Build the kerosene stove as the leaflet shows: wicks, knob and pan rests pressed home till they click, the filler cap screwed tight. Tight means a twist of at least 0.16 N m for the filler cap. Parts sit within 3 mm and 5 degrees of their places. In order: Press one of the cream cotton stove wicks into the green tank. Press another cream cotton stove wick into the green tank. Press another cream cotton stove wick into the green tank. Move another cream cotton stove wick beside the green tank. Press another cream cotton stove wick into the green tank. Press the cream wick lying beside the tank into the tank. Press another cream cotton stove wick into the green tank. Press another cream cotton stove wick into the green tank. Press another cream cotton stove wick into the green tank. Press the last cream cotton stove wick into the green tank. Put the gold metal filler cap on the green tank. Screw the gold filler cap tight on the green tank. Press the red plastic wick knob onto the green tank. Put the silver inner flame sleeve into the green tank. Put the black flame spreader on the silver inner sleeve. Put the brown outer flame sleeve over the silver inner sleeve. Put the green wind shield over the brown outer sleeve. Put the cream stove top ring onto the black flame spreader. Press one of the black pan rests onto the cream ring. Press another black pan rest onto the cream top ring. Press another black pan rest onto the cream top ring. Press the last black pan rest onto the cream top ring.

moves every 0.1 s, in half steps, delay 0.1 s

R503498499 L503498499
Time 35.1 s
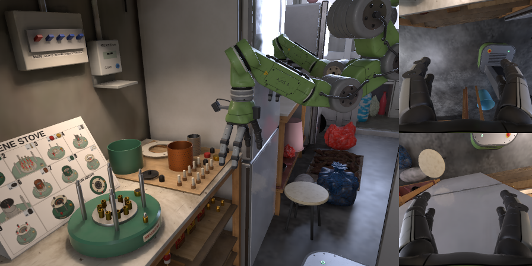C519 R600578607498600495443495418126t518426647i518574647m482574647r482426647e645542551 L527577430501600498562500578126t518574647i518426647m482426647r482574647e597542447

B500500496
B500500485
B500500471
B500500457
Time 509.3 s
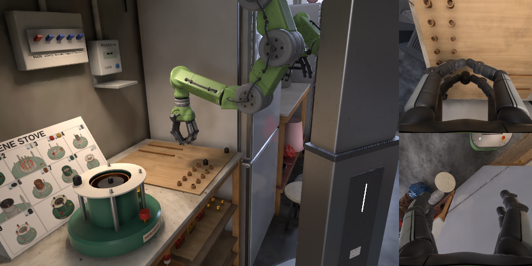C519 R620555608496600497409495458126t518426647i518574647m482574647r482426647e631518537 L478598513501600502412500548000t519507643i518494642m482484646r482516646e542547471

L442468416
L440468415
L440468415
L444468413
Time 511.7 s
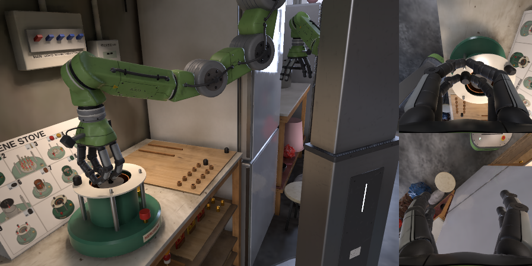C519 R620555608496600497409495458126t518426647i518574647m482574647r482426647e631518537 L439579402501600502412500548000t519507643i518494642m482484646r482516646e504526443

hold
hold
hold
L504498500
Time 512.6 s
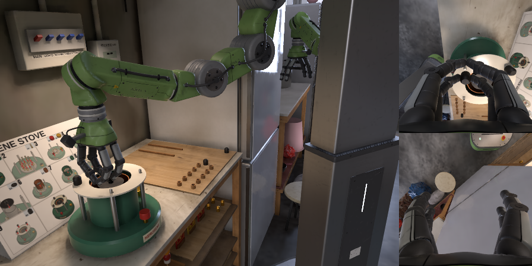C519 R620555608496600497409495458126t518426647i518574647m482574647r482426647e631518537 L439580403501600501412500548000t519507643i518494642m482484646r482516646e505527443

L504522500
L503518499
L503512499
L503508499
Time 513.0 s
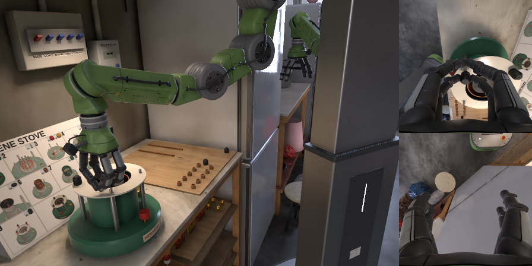C519 R620555608496600497409495458126t518426647i518574647m482574647r482426647e631518537 L439584403501600502412500548000t519507643i518494642m482484646r482516646e505529444

hold
hold
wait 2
L503500499
L501502498
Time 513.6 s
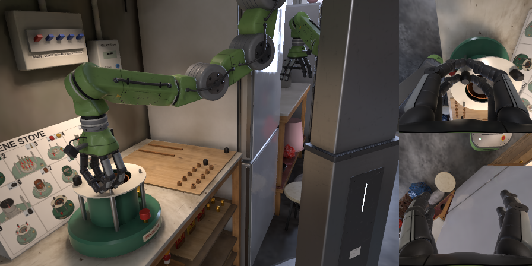C519 R620555608496600497409495458126t518426647i518574647m482574647r482426647e631518537 L439585403501600501412500548000t519507643i518494642m482484646r482516646e505529444

L501502498
L503504499
L503504499
L503504499
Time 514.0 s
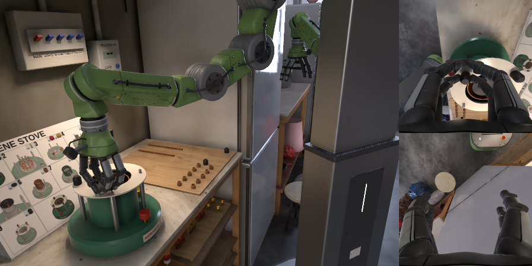C519 R620555608496600497409495458126t518426647i518574647m482574647r482426647e631518537 L439586403501600502412500548000t519507643i518494642m482484646r482516646e505529444

Lm500516494r500485494
hold
hold
L503500499
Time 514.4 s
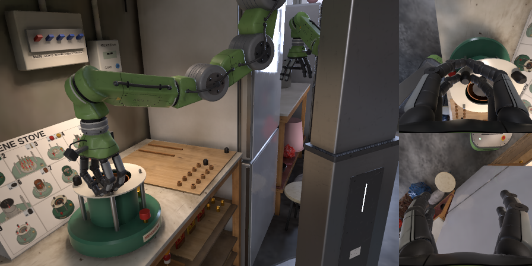C519 R620555608496600497409495458126t518426647i518574647m482574647r482426647e631518537 L439586403501600501412500548000t519507643i518494642m482485646r482516646e505530444

L503504499
L503506499
L503504499m500515494
L503502499
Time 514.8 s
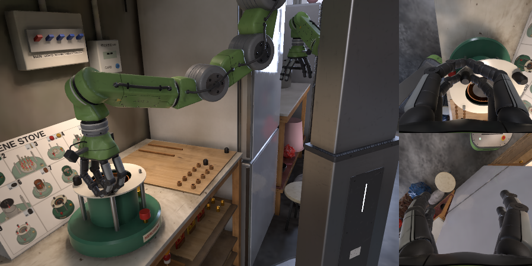C519 R620555608496600497409495458126t518426647i518574647m482574647r482426647e631518537 L439588403501600502412500548000t519507643i518494642m482485646r482516646e505530444

hold
hold
hold
L503500499
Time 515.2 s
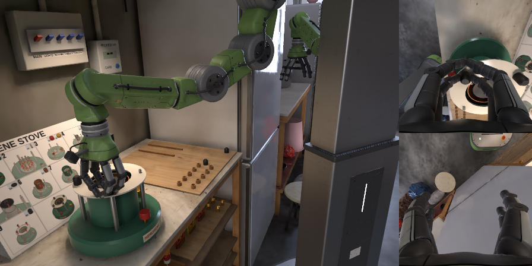C519 R620555608496600497409495458126t518426647i518574647m482574647r482426647e631518537 L439588403501600501412500548000t519507643i518494642m482485646r482516646e505530444

L503504499
L503506499
L503506499i500504498
L503508499t500497499m500516494r500484494
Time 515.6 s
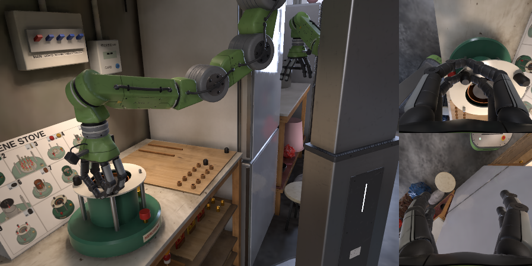C519 R620555608496600497409495458126t518426647i518574647m482574647r482426647e631518537 L439589403501600501412500548000t519507643i518494642m482485646r482516646e505530444

L503510499
L503512499
L502512501
Lt500498499m500515494
Lr500485494
hold
Lr500485494
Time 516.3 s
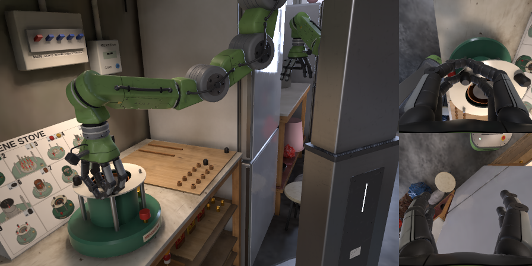C519 R620555608496600497409495458126t518426647i518574647m482574647r482426647e631518537 L439589403501600502412500548000t519507643i518494642m482485645r482515645e505530443

L503512499t500496498i500506497m500517493r500483493
L503514499m500518493
L503516499t500496498i500507497r500482493
Lt500495497i500508496m500520492r500481492
hold
Li500508496r500480492
Lt500494498i500509496m500521492
Lt500493497i500511495m500523491r500478491
L503510499
L503504499i500510495m500522491r500479491
L503500499t500494497i500508496m500521492r500480492
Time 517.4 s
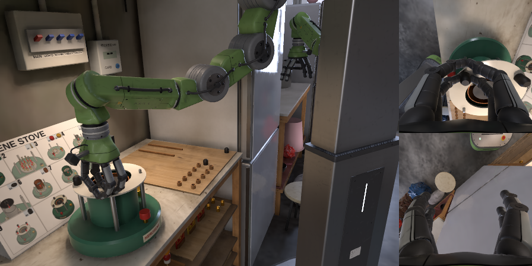C519 R620555608496600497409495458126t518426647i518574647m482574647r482426647e631518537 L439589403501600502412500548000t519506643i518495642m482485645r482515645e505530443

L503496499t500495497m500520492
L503494499i500507496m500519492r500481492
L503494499t500496498i500506497r500481493
Lm500518492r500482492
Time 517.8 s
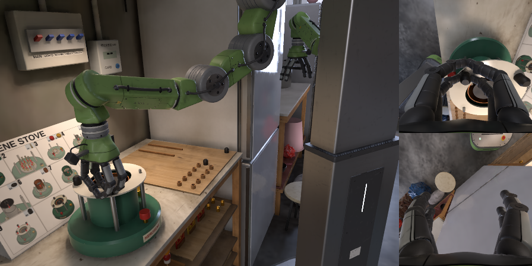C519 R620555608496600497409495458126t518426647i518574647m482574647r482426647e631518537 L439589403501600502412500548000t519507643i518495642m482485646r482515646e506530444

Lm500519492r500481492
Lm500518492
Lr500482492
Lt500496498i500505498m500518493r500482493
L503496499
L503498499
Lm500517493r500483493
Lt500497499i500505498
Li500504498m500516493r500484493
hold
Lt500498499i500503498m500515494r500485494
Lt500502500i500498500m500509496r500491496
Lt500512502i500488503m500498499r500502499
Lt500517503i500481504m500490500r500509500
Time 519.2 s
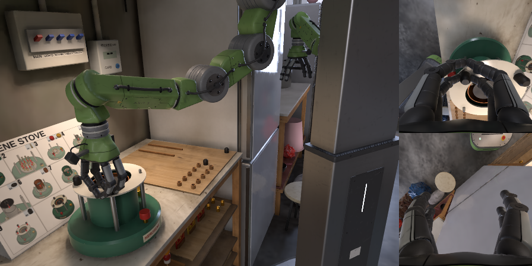C519 R620555608496600497409495458126t518426647i518574647m482574647r482426647e631518537 L439589403501600501412500548000t519508643i518494642m482485646r482516646e506530444

Lt500515503i500483504m500489501r500510501
Lt500508501r500509501
Lm500497501r500504501
Li500498500r500501500
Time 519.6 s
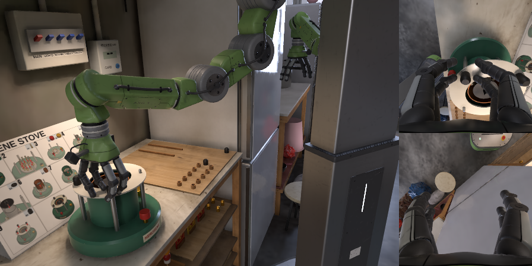C519 R620555608496600497409495458126t518426647i518574647m482574647r482426647e631518537 L439588403501600501412500548034t519526647i518475647m482474646r482526647e506530444

hold
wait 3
L503490499
L503482499
L503474499
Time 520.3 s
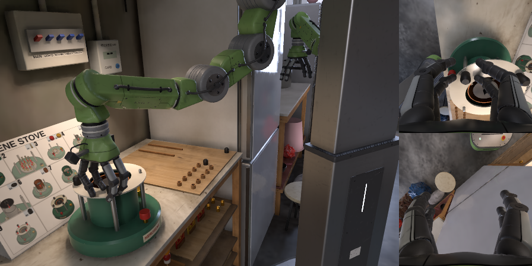C519 R620555608496600497409495458126t518426647i518574647m482574647r482426647e631518537 L439587403501600501412500548036t519526646i518474647m482474647r482526647e506530444

L502468504
L506460529
L513460558
L516474585
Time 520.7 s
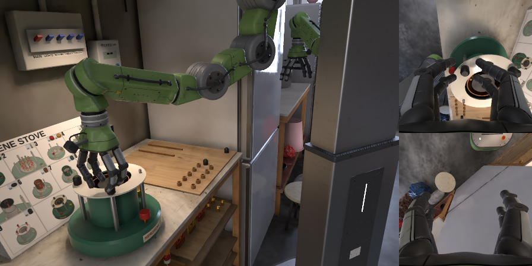C519 R620555608496600497409495458126t518426647i518574647m482574647r482426647e631518537 L440580407501600501412500548036t519526646i518474647m482474647r482526647e508529447

L518490602
L520500610
L520502610
L521506609
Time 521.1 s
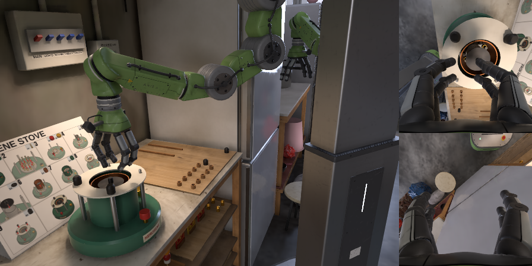C519 R620555608496600497409495458126t518426647i518574647m482574647r482426647e631518537 L443578429500600501412500548036t519526646i518474647m482474647r482526647e516533458

L524510608
L526514607
L529516606
L530520605
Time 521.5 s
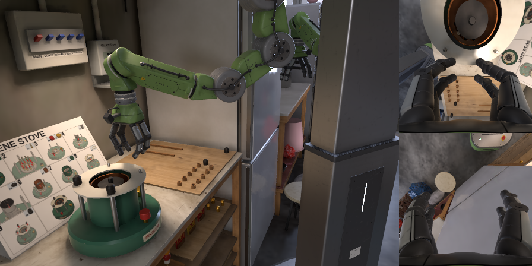C519 R620555608496600497409495458126t518426647i518574647m482574647r482426647e631518537 L447580449501600501412500548036t519526646i518474647m482474647r482526647e522536464

L531522603
L534524602
L536524601
L542524596
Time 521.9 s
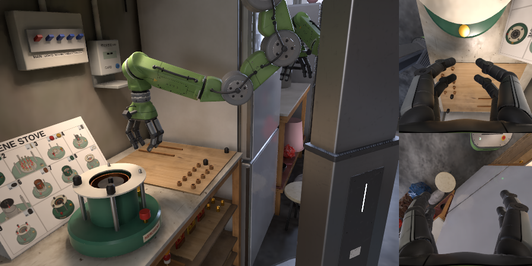C519 R620555608496600497409495458126t518426647i518574647m482574647r482426647e631518537 L455585474501600500412501548036t519526646i518474647m482474647r482526647e531541470

L549524592
L558528588
L561530586
L564532585
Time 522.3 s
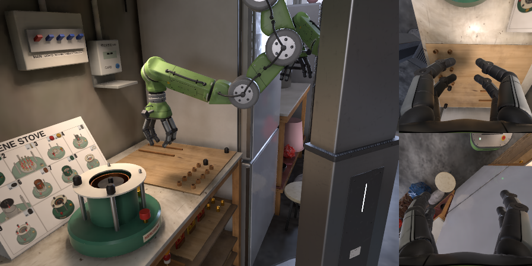C519 R620555608496600497409495458126t518426647i518574647m482574647r482426647e631518537 L464590492501600501412500548036t519526646i518474647m482474647r482526647e537543472

L564530585
L564530585
L565532583
L566532582
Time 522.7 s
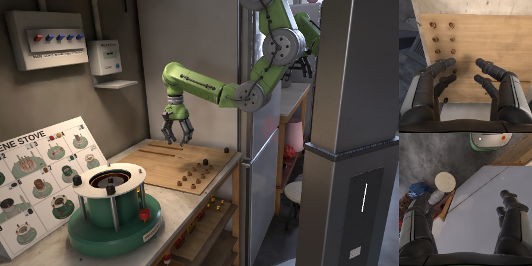C519 R620555608496600497409495458126t518426647i518574647m482574647r482426647e631518537 L479598513501600500412500548036t519526646i518474647m482474647r482526647e543547471

L567532580
L572532576
L575534570
L581536565
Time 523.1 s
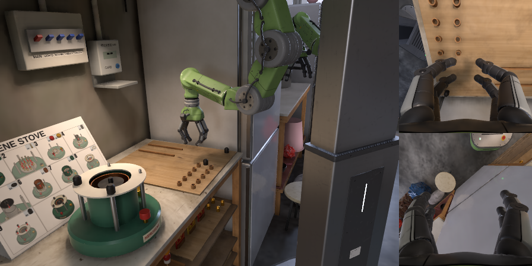C519 R620555608496600497409495458126t518426647i518574647m482574647r482426647e631518537 L494605530501600500412500548036t519526646i518474647m482474647r482526647e544549472

L582536563
L584536562
L584534559
L573532553
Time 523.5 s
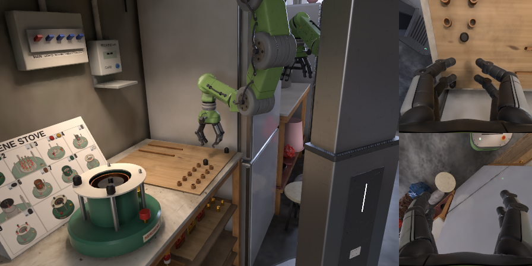C519 R620555608496600497409495458126t518426647i518574647m482574647r482426647e631518537 L512613544500600500412500548036t519526646i518474647m482474647r482526647e544551475

L560526544
L546520533
L529512521
L515504511
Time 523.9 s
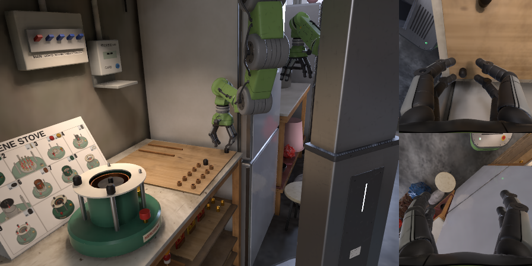C519 R620555608496600497409495458126t518426647i518574647m482574647r482426647e631518537 L524618553500600501412500548036t519526646i518474647m482474647r482526647e544551479

hold
hold
hold
hold
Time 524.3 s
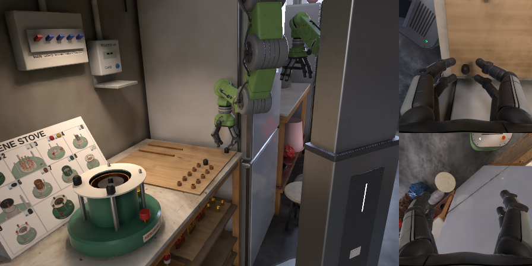C519 R620555608496600497409495458126t518426647i518574647m482574647r482426647e631518537 L525619553501600501412500548036t519526646i518474647m482474647r482526647e544552479

hold
L499500497
L498500496
hold
hold
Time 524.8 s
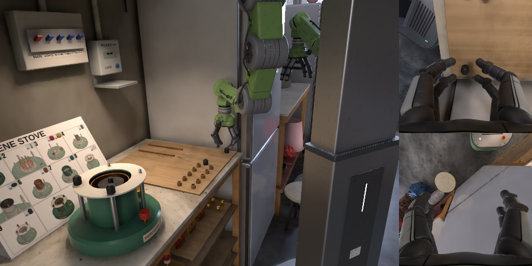C519 R620555608496600497409495458126t518426647i518574647m482574647r482426647e631518537 L525619553501600501412500548036t519526646i518474647m482474647r482526647e544552479

hold
L500512500t500498499i500503499m500503499r500497499
L500524500t500492498i500513497m500513497r500488497
L501528498t500499500i500503499m500504499r500497499
L501526498t500492498i500512497m500512496r500488497
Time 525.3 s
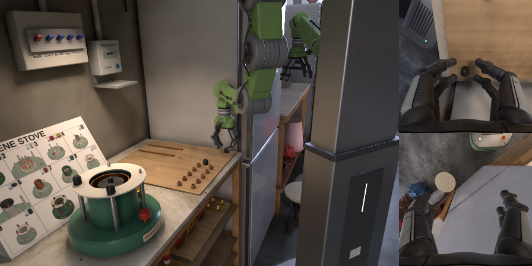C519 R620555608496600497409495458126t518426647i518574647m482574647r482426647e631518537 L525622553501600501412500548025t519521645i518481645m482481645r482520645e544552480

L501522498t500502502i500495502m500495502r500504502
L500514500t500503501r500505502
L499510497m500492502r500507502
L499504497m500497500
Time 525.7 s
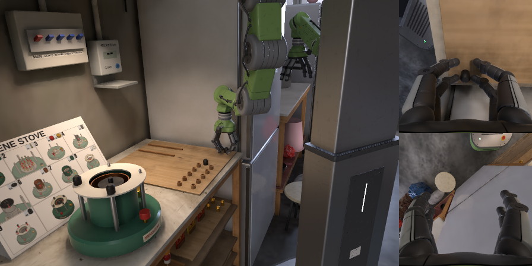C519 R620555608496600497409495458126t518426647i518574647m482574647r482426647e631518537 L525626553501600501412500548026t519522646i518479646m482479646r482521646e544552480

Li500499500m500499500r500501500
L501500498
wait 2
Lt500498500i500503500m500503500r500497500
Lt500492500i500505500m500509500r500492500
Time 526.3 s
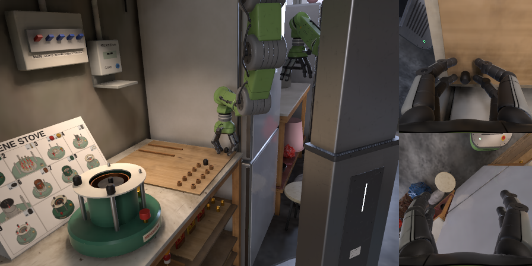C519 R620555608496600497409495458126t518426647i518574647m482574647r482426647e631518537 L525627553501600501412500548031t519524646i518477647m482476647r482524646e544552480

Lt500490500i500505500m500505500r500493500
Lt500496500i500505500m500505500
Lt500497500i500505500m500502500r500499500
Lt500498499i500504498m500505498r500495498
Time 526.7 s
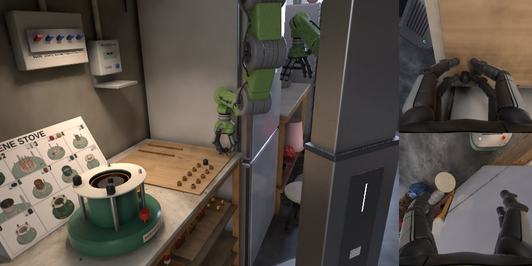C519 R620555608496600497409495458126t518426647i518574647m482574647r482426647e631518537 L525627553501600501412500548017t519516646i518483647m482482647r482518647e544552480

Lt500490496i500514494m500516494r500484494
Lt500484492i500523488m500527487r500473487
Lt500482491i500525486m500532483r500469483
Lt500489494i500516491m500529485r500471485
